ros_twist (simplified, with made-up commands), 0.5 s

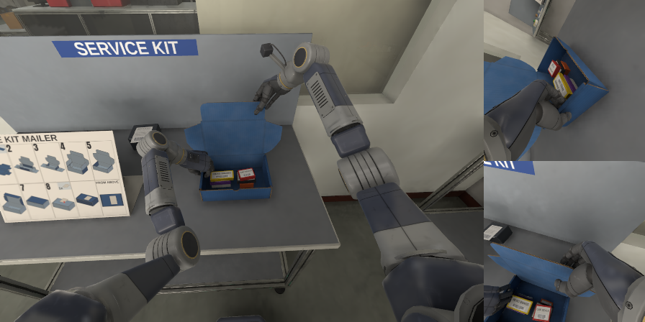R 716 -81 1133, -10 50 -86, 99 -1 -11, 34, tips 15 22 124, 21 71 125, 4 72 125, -12 72 122, -27 74 109. L 614 123 910, 34 0 -94, -1 100 0, 4, tips 15 -37 124, 20 -55 125, 4 -56 125, -13 -56 121, -28 -50 108. Base. Camera 116 -4 1475, 71 -3 -71, -5 -100 0

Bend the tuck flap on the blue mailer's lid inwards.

right_twist: {linear: {x: 0.000, y: 0.000, z: 0.000}, angular: {x: 0.00, y: 0.00, z: 0.00}}
right_gripper: {position: 0.018}
right_thumb: {thumb_x: 0.000, thumb_y: 0.009, thumb_z: 0.000}
right_index: {index_x: 0.000, index_y: -0.016, index_z: 0.000}
right_middle: {middle_x: 0.000, middle_y: -0.016, middle_z: 0.000}
right_ring: {ring_x: 0.000, ring_y: -0.016, ring_z: 0.000}
right_little: {little_x: 0.000, little_y: -0.016, little_z: 0.000}
left_twist: {linear: {x: 0.000, y: 0.000, z: 0.000}, angular: {x: 0.00, y: 0.00, z: 0.00}}
left_gripper: {position: 0.000}
left_thumb: {thumb_x: 0.000, thumb_y: 0.000, thumb_z: 0.000}
left_index: {index_x: 0.000, index_y: 0.000, index_z: 0.000}
left_middle: {middle_x: 0.000, middle_y: 0.000, middle_z: 0.000}
left_ring: {ring_x: 0.000, ring_y: 0.000, ring_z: 0.000}
left_little: {little_x: 0.000, little_y: 0.000, little_z: 0.000}
cmd_vel: {linear: {x: 0.000, y: 0.000}, angular: {z: 0.000}}
